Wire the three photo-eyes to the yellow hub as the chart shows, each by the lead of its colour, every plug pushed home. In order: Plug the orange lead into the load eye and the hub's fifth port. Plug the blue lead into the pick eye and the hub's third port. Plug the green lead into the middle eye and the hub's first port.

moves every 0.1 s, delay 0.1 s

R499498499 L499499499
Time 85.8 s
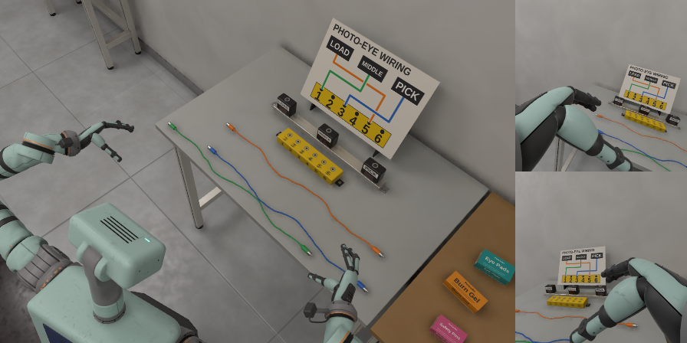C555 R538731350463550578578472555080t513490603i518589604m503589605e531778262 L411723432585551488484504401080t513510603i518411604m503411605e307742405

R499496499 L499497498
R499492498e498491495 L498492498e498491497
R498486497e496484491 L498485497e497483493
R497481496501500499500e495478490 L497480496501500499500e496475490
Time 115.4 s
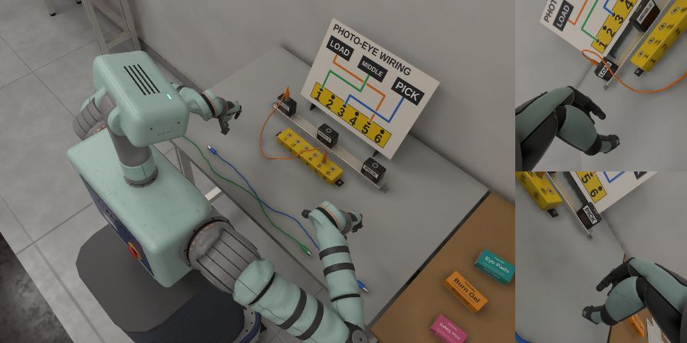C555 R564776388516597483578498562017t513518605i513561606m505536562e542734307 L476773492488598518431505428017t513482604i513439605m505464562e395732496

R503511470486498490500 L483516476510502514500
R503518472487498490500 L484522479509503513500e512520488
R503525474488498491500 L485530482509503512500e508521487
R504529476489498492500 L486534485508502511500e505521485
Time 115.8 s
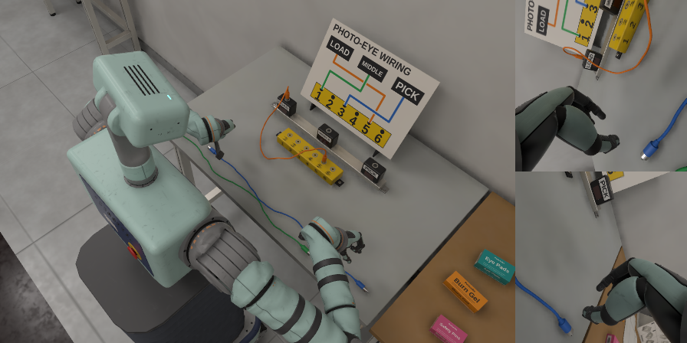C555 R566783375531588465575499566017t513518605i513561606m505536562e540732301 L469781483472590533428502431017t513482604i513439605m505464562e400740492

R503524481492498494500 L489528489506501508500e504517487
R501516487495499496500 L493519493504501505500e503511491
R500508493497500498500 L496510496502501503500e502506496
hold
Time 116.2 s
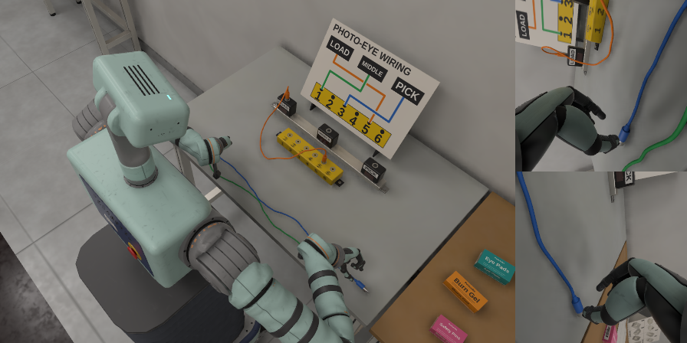C555 R567792367539581456574501567017t513518605i513561606m505536562e537734299 L464792479463583541426500433017t513482604i513439605m505464562e402748486

hold
hold
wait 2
R499499501 L499500501
hold
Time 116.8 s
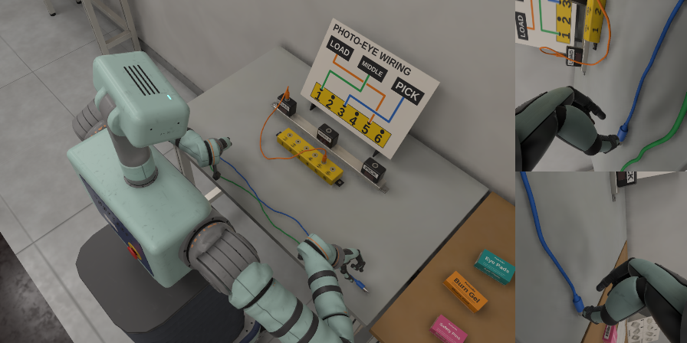C555 R567793367539581456574501567017t513518605i513561606m505536562e537734299 L464793479463583541426500433017t513482604i513439605m505464562e402748486

hold
hold
R501502496 L496502503
R504507492 L492506507
R508511490 L490511511500499500500
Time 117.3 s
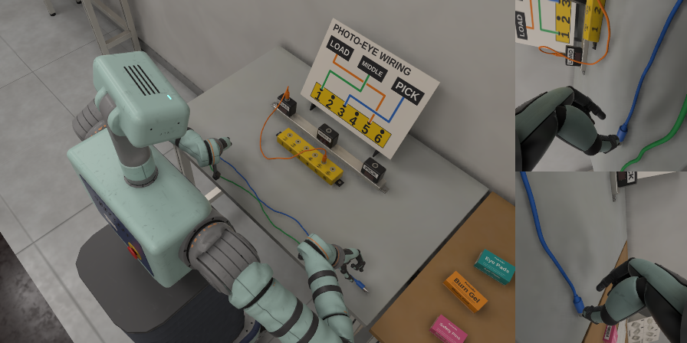C555 R568793367539581456574501567017t513518605i513561606m505536562e537734299 L464794480462583541426500433017t513482604i513439605m505464562e401747487

R509514489501499500500 L490514512
R506512491 L492513508
R502509495 L495510504
R500506498 L497506501
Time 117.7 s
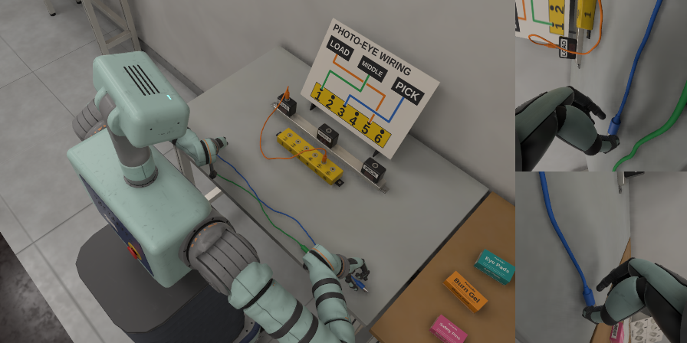C555 R571799363539581457574500568017t513518605i513561606m505536562e537733297 L460799484462583541427500432017t513482604i513439605m505464562e399744489

R499503499 L498503500
hold
hold
Rt501499500
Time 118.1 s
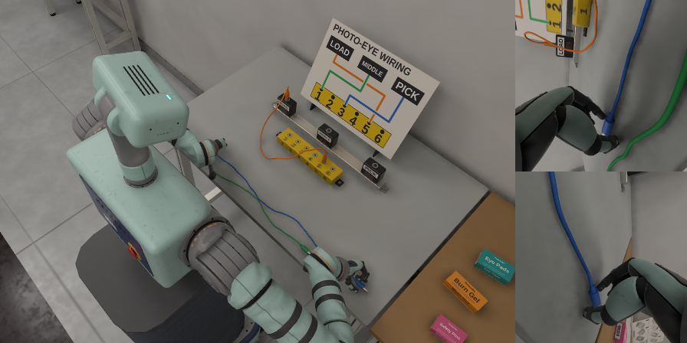C555 R571801362539581457574500568017t512519605i513561606m505536562e536734297 L460801485462583541427500432017t513481604i513439605m505464562e398744489

Lt500495500i500505500m500500499
Rt501503500i500496500 Lt501491499i501509499m500500497
Rt501505500i500494500 L499500500t501488498i501512498
Lt501489497i501511497m500500497
Rt501506500i501493500 Lt501491498i501509498m500500497
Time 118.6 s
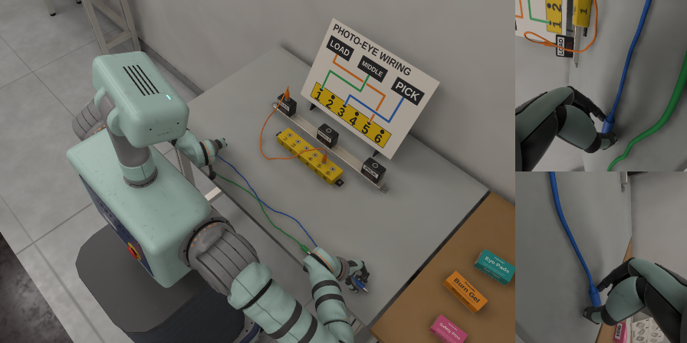C555 R571801362539581457574500568015t512520605i512559606m505536562e536734297 L460801485462583541427500432008t513475603i513445604m505464560e398744489

Rt501505500i501493500
Rt501505500i501493500 Lt501496499i501505499m500500497
Rt501505500i501492500 Lt501494498i501506498
Rt500505500i501491499 Lm500500497
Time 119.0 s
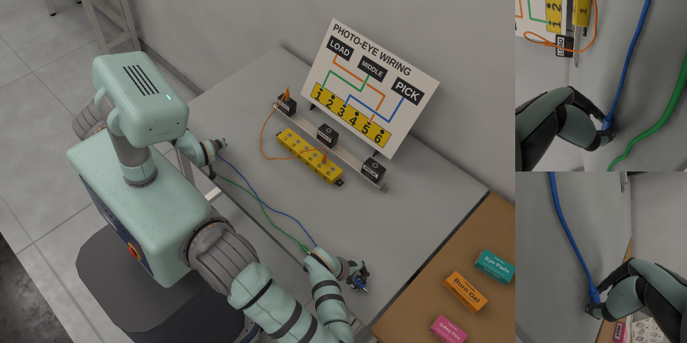C555 R572801362539581457574500568007t512525605i512554606m505536562e536734297 L460802485462583541427500432003t513471603i513449604m505464557e398744489

Rt500505500i501490499 Lt501492498i501508498
Rt500502499i501492498
Rt501507497i502489496m500500499 Lm500499498
Rt502512495i503485494m500500497
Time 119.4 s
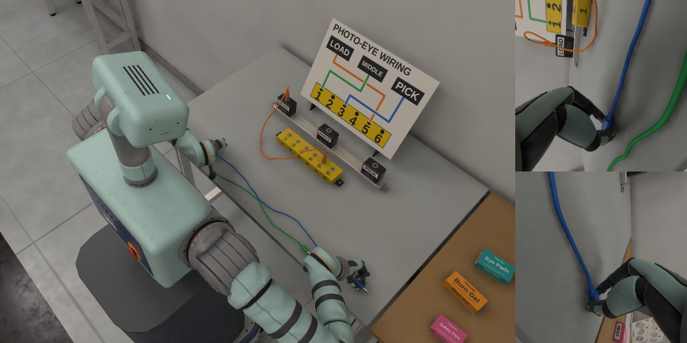C555 R572801362540581457574500568003t512528605i513551607m505536562e536734297 L460802485462583541427500432002t513471603i513449604m506464554e398744489

Rt503515495i503485494
Rt502514496m500500497
R498500499t502515495i503483493m500500497 L500499499500500499500t501490497i502511497
R497494501501501502500t502516494i503481492 L501493498498500498500t501488497i502512496e500495503
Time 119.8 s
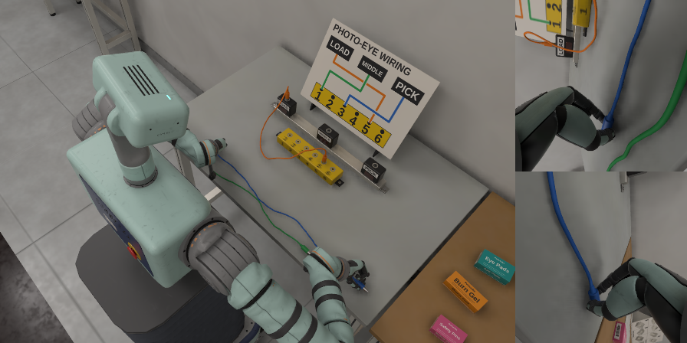C555 R572801362540581457574500568002t513528604i513550606m505536559e536734297 L460801485462583541427500432003t513471603i513449604m506463553e398744489

R496487503504501504500m500500497 L503486497496499496500t501488496i502513495e499492505
R496477508508501506500t502514495i502484494 L507477496494498492500t501492498i501508497e497491506
R496471513511502507500t501509497i500489496m500500497e509480497 L511472495492498490500t501496499i501504499e497490507
R499472521513502509500i500490497 L517474495491498488500e500489507
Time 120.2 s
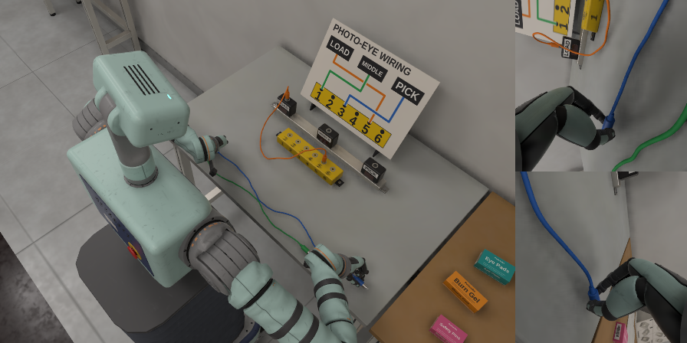C555 R571796364534586462575500567002t513528604i515549606m506536556e537730295 L462796483468588536428501431002t513471604i513449604m506463553e398741491

R504477529513502510500t502511497i501488496 L523478497490497487500
R508480533514503510500t502510497i502490497m500501499 L526480498489497486500t500495499i501506499m500500501
R508482534515503510500m500501499 L527482498489498486500t500494498i501507498
R508482534515502510500t502512497i502488496 L527482498489498486500t500492498i501508498
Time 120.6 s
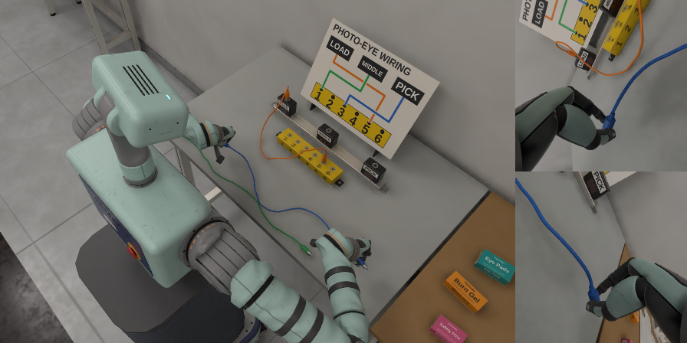C555 R572786377520596479577497563003t513527604i513549606m506537554e542725298 L472787481484597520431504428003t513472604i513449605m506463553e399737493

R508482533515502510500t502513496i502487495 L528483497489498485500t501490497i501509497
R508482533515503510500t502515495i502485494 L528484497489497485500t501489496i501511496m500499499
R509483533515503509500t502516494i502483493 L527484497489497486500t502488496i502512496
R508483534515502509500t502518494i502482493 L526483498489498486500t502486495i502514495e506498501
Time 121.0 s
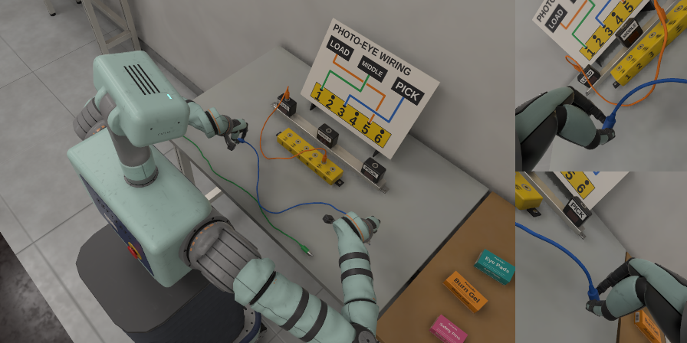C555 R575779392505600501580496559003t513528604i514549606m506538553e545726304 L486780480505600503435506424002t512471604i513449605m506462553e401736494

R507483534515502510500 L526483498489498485500e505498501
R508483533515503510500t502517494 L527485498489497485500t502486495i502514495e506502499
R509482533515503510500 L527486497489497485500
R509483533515503510500 L527486497490498485500
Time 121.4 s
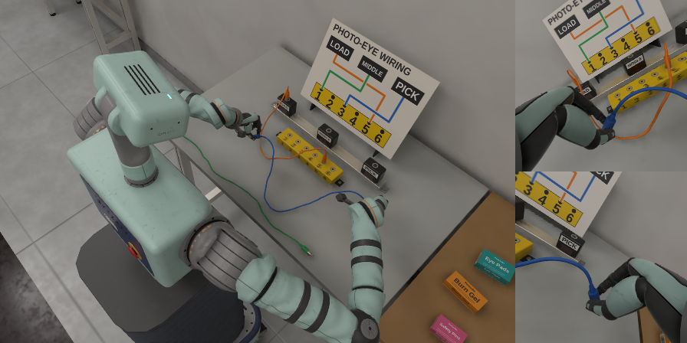C555 R579772408490597523583495555002t513528604i513549606m506537553e548729312 L499773478526596487439505421002t512471604i513450605m506462552e404736494

R508485533515503509500 L527486497490498485500
R508485533515503509500 L527485498489497486500
R509485534515502509500 L527486499489497486500
R510487534515502509500 L528490500489498485500
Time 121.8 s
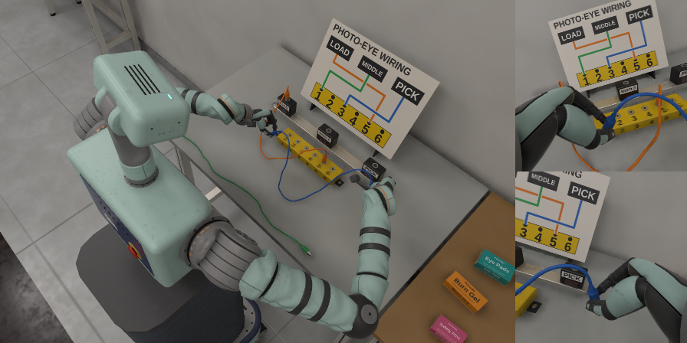C555 R583765424477586545586497550002t513528604i513549606m506537553e550732321 L513767476546585473443504418002t512471604i513450605m506462552e408739492

R510491533514503509500 L529496502490498486500
R511499534513503509500 L532509506490497487500e516515487
R513507535513503508500 L533521510491497487500e518517484
R514512534512503507500 L531529511492498488500e519518481
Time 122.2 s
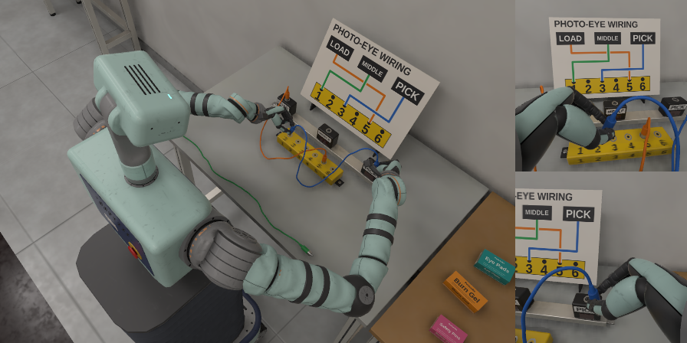C555 R588762440467571563588499547002t513528604i513549606m506537553e550736334 L527766477562568462447501415002t512471604i513450605m506462552e414744488

R513514529510502506500 L527533510493498490500e519516480
R508518519506502504500 L517532507496498493500
R503521508503502501500 L507528503498499497500
R500518501 L501520500499499499500
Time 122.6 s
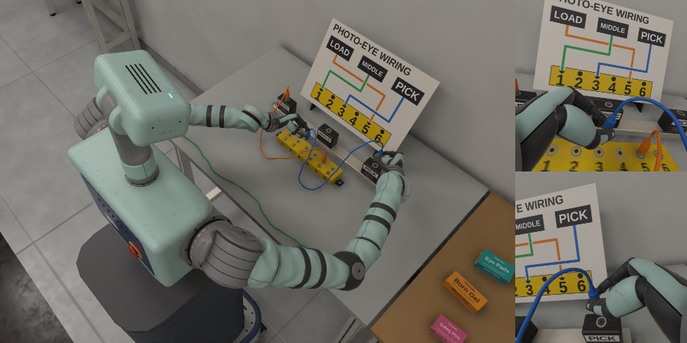C555 R594768453462557573589502545002t513528604i513549606m506537553e547740349 L540779481572554457449500414002t512471604i513450605m506462552e422751480

R498512499 L499512499t502488496i502512496
R498506500t501514495i502484494 L498506499t502490497i502510497
Rt501509497i502489496m500500499 Lt501495499i501505499
Rt501508498i502491497 Li501506498
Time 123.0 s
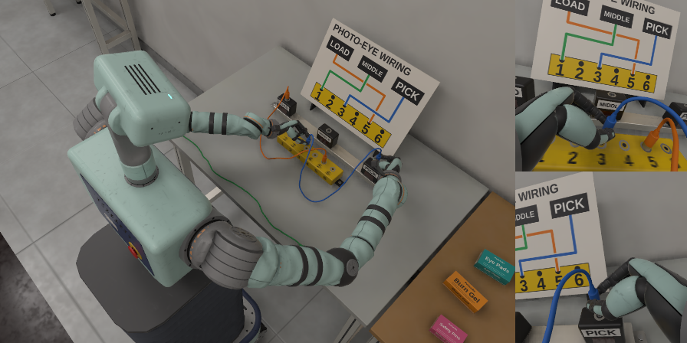C555 R595774454463556574590501544002t513528604i513549606m506537553e545743352 L540786481573553457450499414002t513471604i513449605m506462552e423753477

Lm500501501
R498498499i501491497m500500501
Rt501510497
hold
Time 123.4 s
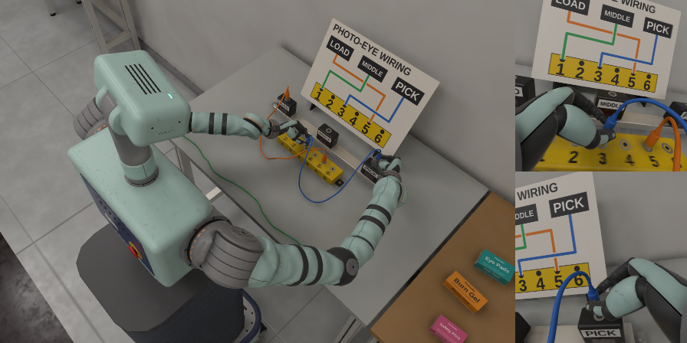C555 R595774454464557574590501544003t513527605i514549606m506537553e545743352 L540786482573553457450499413003t512472604i513450605m506463553e423753477

hold
L499500500498500498500
R499499500 L499501501495500497500
R499500500 L499503502494500496500
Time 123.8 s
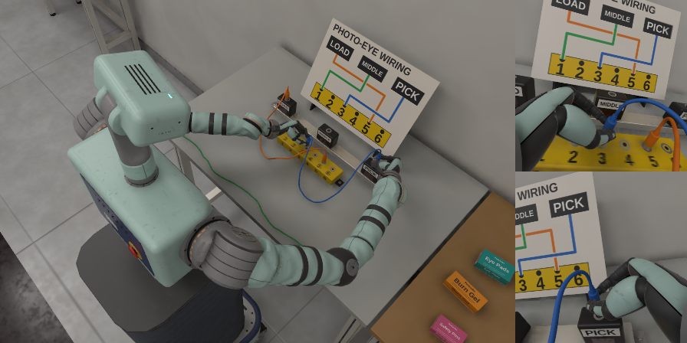C555 R595774454464557574590501544003t513528605i513549606m506538553e545743352 L540786481574552457450499413003t512472604i513450605m506463553e423754477

R498501500 L499504502493500496500t502493498i501505499
R498503500 L499504500495500497500
R499503499 L499503500
R499502499 L499502500t501493498i500507498
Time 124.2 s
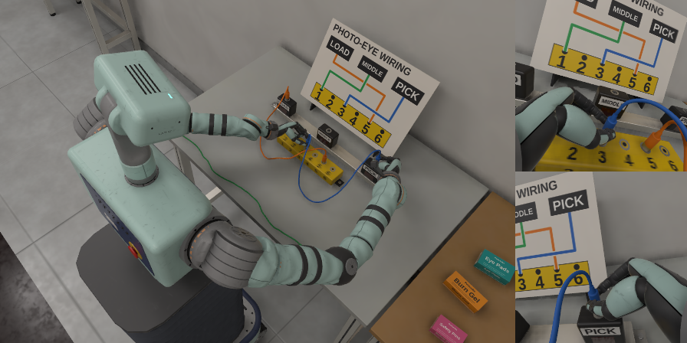C555 R595776454464557574590501544003t513528605i513549606m506538553e544743353 L541788482576544452450494414003t513472604i514449605m506463553e423754476

L499500499
R499500500 L499500499
R499500500t501511497i502489497 Lt500492498
Rt501512496i502487496m500500499 Lt501490497i502509497
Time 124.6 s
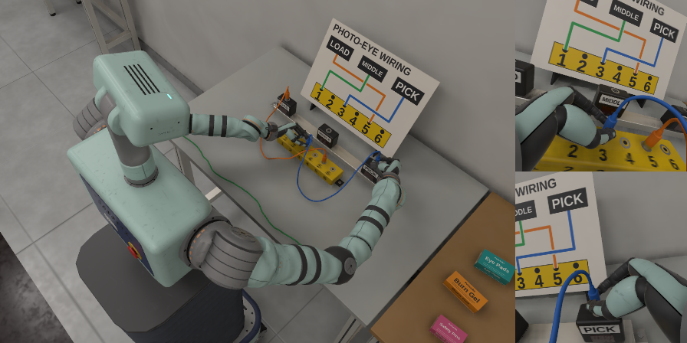C555 R595777454464556574590501544003t513528604i513550606m506538553e544743354 L541789482576544452450494414003t513471604i513449605m506463553e423754476

Rt501514495i502486495 Lt501489496i502511496
Rt501515495i502484494 Lt501488496i502513496
Rt502520492i504480491 Lt501483494i502516494
Rt503528487i506472485 L499499499t502475489i504525488
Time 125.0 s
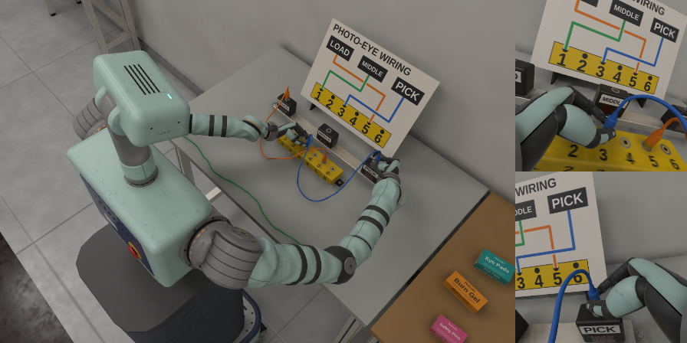C555 R595777454464556574590501544002t513528604i513549606m506538553e544744354 L541789482576544452450494414002t514471604i513449605m506463553e423754476

R498500499t503529486i506471485 L498500499t503473487i506526486
R498501499i506471485 L498501499i506527486
L498501499
R499503499 L498502499t502473487
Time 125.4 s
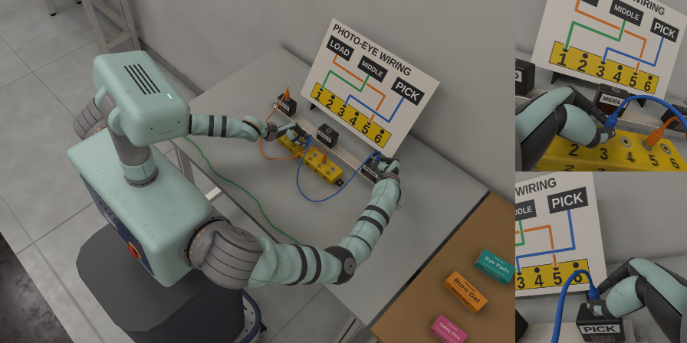C555 R595777454464556574590500544001t513529604i513549606m506538553e544744354 L540789482576544452450494414000t514470604i513450605m506463553e423754476

R499505499 L499504499
R498507499 L499506499
R498508500 L499508499
R499509500 L500509499
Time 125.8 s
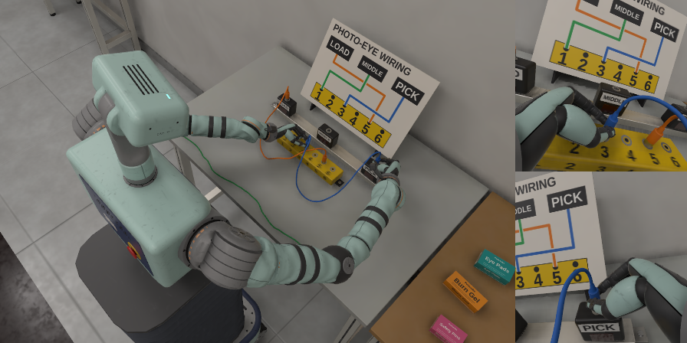C555 R594778454464556574590500544001t514529604i513549606m506538553e543744354 L540790482576543452450494414000t514469604i513450605m506463553e423755475

R500508499 L501508499
R499506499 L500506499
hold
Ri506469484
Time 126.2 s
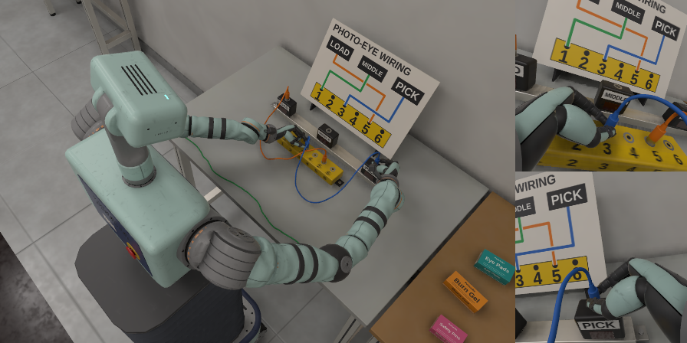C555 R594779454464556575590500544001t515530604i514549606m506538553e543745355 L540792482577543452450494414000t515469604i513450605m506463553e424755475

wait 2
R500503499 L501501499
R500500499 L500498499
R500498499 L500496499
R499497499 L500495499
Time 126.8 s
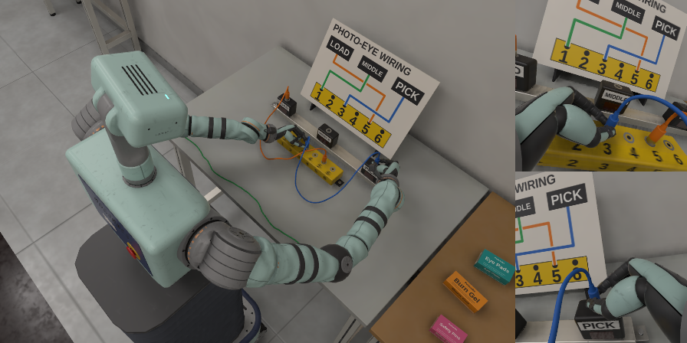C555 R594779454464556574590500544001t514529604i513549606m506537553e543744355 L540791482576544452450494414000t514469604i513451605m506463553e423755475

R499497498
Lt502476489i505524488m500499499
Lt502474487i505526486
hold
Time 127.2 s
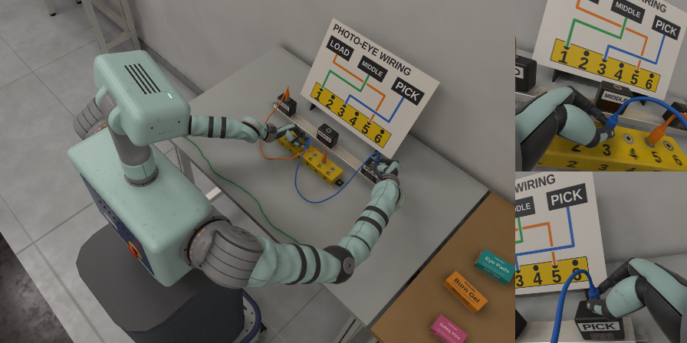C555 R595779454464557574590501544001t513529604i513549606m506537553e544744354 L540791482576544452450493414000t513469604i513451605m506463553e423755475

Rt502522491i505477489 Lt502479491i504521490
R499499499t500508498i501492498 L500498499t501493498i501507498
Rt500499500i500501500 L500499499t501501500i500499500
R499499498t500499500 L499498500t501501500i500499500
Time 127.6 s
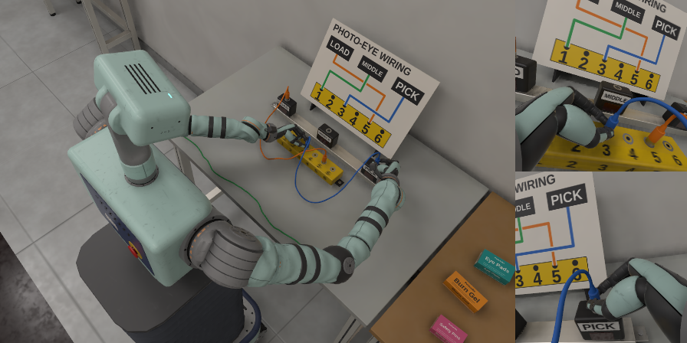C555 R595779454464557574590501544002t513528604i513549606m506537553e543744354 L540791482576544452450493414001t512469604i513450605m506462552e423755475

R500497496t500498500i500501500 L497497501t501502500i500499500
R503492491i500502499 L491494504t501502500i500498500
R505485485499499500500t500495500i499506499m500500501 L485489507500500501500t500507500i499494500m500500502
R504476480497499498500t500490500i500511499m500500502 L479481507502501503500t500510500i500491500m500503504
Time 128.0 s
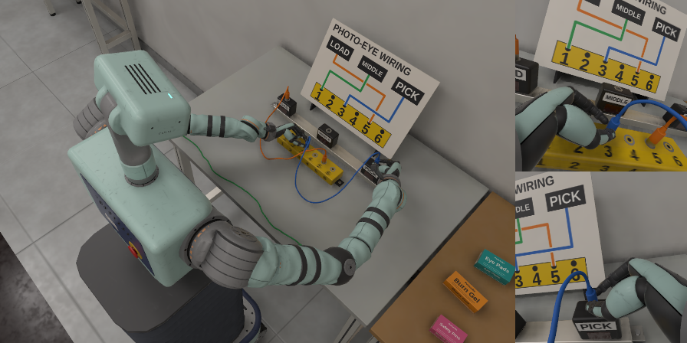C555 R596778452464557574590501544005t513526605i513551606m506537553e544744352 L538790483576544452450494414004t513472604i513448605m506462552e421754477

R501469477494499496500t500492500i500509500m500499506 L475473505505502506500i500493500m500501504e478481524
R497463475491498494500i500505500m500499504 L474466501508502509500i500496500m500501506e479474528
R493460475489497492500m500500505 L473462497511503512500m500500505
R487467476487497491500m500500505 L471467498512503514500m500500505
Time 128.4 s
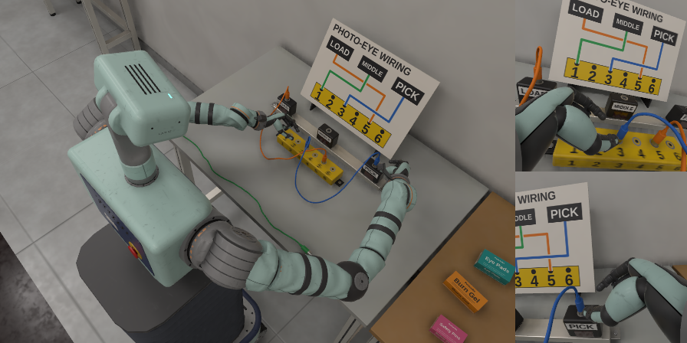C555 R597766442466565568589500545018t513518605i513561606m506537557e550737340 L528779486571554455449496414016t513481604i513440605m506463557e411747486

R482478478486497491500 L468477501511504515500m500500503
R477491481486497491500 L464488504511504514500
R472501484487497491500i500499500 L459497506512504514500
R469507485487497491500 L458502507512503515500m500500501
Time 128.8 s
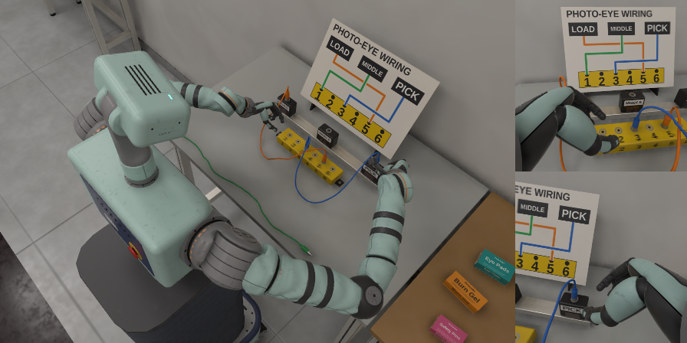C555 R590757432474582552587497549019t513518604i513561606m506536562e553729329 L514770486556574464446500416017t513482604i513440605m506464561e403734495

R469508484486497491500 L458503507511503515500
R469509483486497492500 L459503507511503515500
R469509483486497492500 L459503508512503515500e482476505
R469509483486497491500 L460503508512504515500
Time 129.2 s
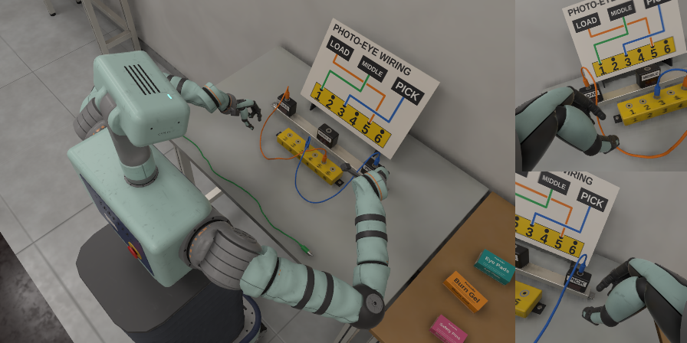C555 R577761425485593534585495553018t513517604i513560606m506536562e552728323 L495772490537590477442503419017t513482604i513440605m506464562e393725498

R468509484486497491500 L460503507512503515500
R467510485485497491500 L460504507512503515500
R468509485485497491500 L460505507511503515500
R468508484486497491500 L459505507511503515500
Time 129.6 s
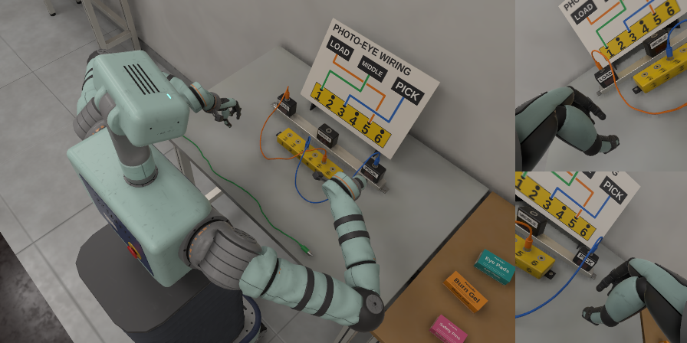C555 R564766417497599513582495557018t513517604i513560606m506536562e552728323 L477774495516598493437505422017t513482604i513440605m506464562e384717499

R468508483486498492500 L459503507512503515500
R467509484486498492500 L459503507512503515500
R467509484485497491500e498512519 L459504507512503515500
R468509483485497491500 L460505507512503515500
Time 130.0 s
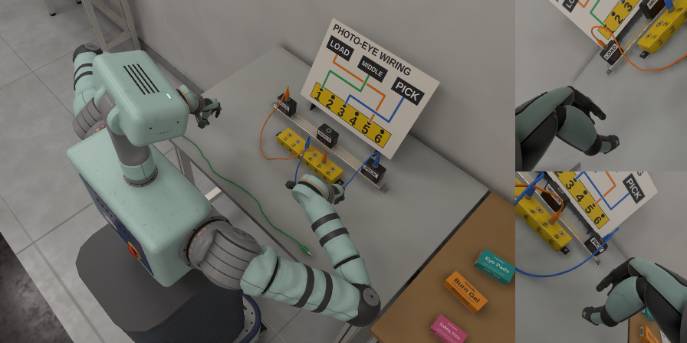C555 R550771409511599493579496561018t513517604i513560606m506536562e551732327 L458776499495599510433504426017t513482604i513440605m506464562e377711498

R469511483486497491500 L460507507512502515500
R472517484486498491500 L462512507511502514500
R476524485487498492500 L465518508510502513500
R480531486488498492500 L469525507510502512500e497510497
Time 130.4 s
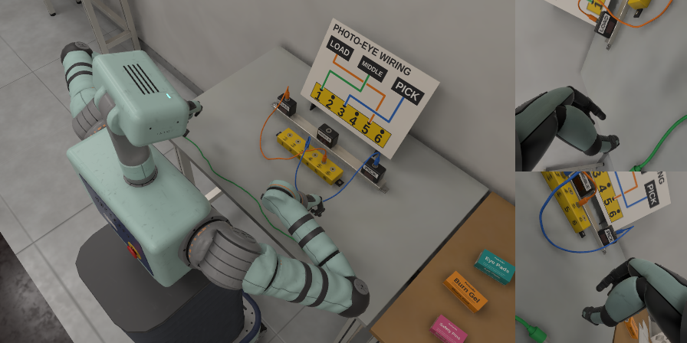C555 R537776402525593473577498564018t513517604i513560606m506536562e547740334 L441780503475593528429503429017t513482604i513440605m506464562e370708496

R483534486489498493500 L473528506509502511500
R487528488492498495500e488515502 L480523505507502508500
R491518491495499497500 L486516503505501505500
R496508495 L493507501
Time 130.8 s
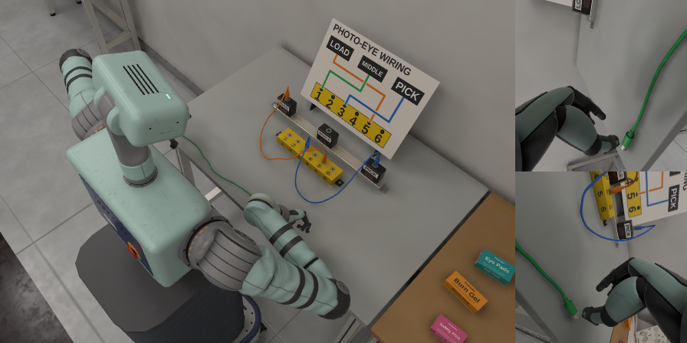C555 R530790396535585460575501567018t513517604i513560606m506536562e540750335 L428791507463583541427500432017t513482604i513440605m506464562e369713494

R499502498499500500500 L498501499501500501500
hold
hold
hold
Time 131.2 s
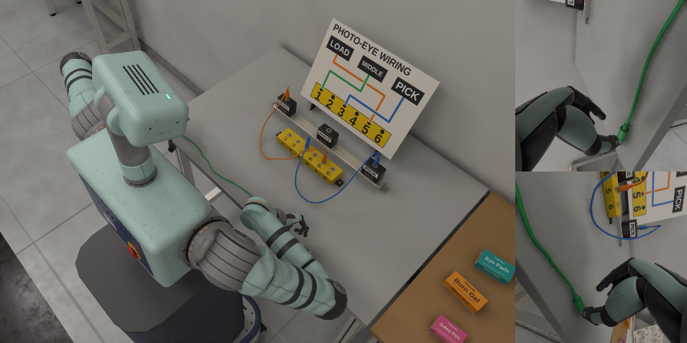C555 R529792395536583458575501567018t513517604i513560606m506536562e539752335 L427793507461581543427500432017t513482604i513440605m506464562e369715494

hold
hold
R500499498 L500498499
hold
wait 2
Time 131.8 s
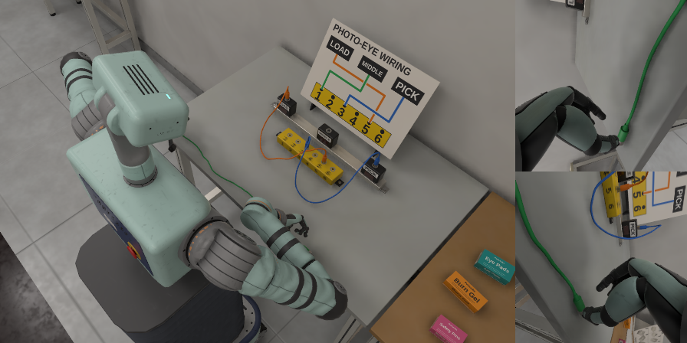C555 R530792395536583458575501567018t513517604i513560606m506536562e539752335 L427793507461581543427500432017t513482604i513440605m506464562e369715494

R502503496 L497502502
R505508493501499500500 L494507506
R509512491501498500500 L491511509
R510516490501498500500 L489514511
